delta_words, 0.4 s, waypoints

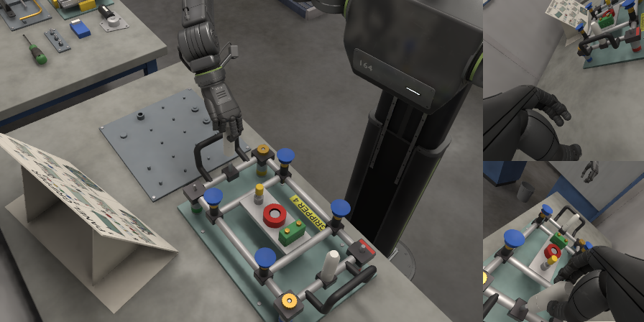R -20 722 709, 0 100 0, 51 0 -86, 19, tips 13 22 104, 20 54 105, 5 54 105, -8 35 47, -18 35 43. L 459 709 185, 0 100 0, 100 0 -9, 32, tips 12 -17 104, 20 -61 106, 5 -62 105, -8 -34 55, -18 -33 50. Base. Camera 943, 1 76 65, 100 -1 0

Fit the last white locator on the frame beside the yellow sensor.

R right 3 down 23 near 1 tipaway 0 close 14t501513496i499495498m500493498r500499501l501499500 L right 0 B500500500
